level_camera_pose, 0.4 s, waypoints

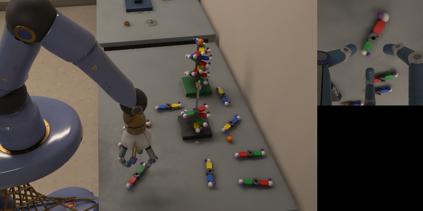R -67 824 615, 1 100 0, -84 0 55, 52, tips 0 -34 147, 30 17 146, -29 17 147. Base. Camera 1675, 0 69 72, 100 0 0
R483706404501600500416500555052t500500500i500500500m500500500 B500500500

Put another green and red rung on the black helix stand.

R480715400500600500416500554052i499500501 B500499500
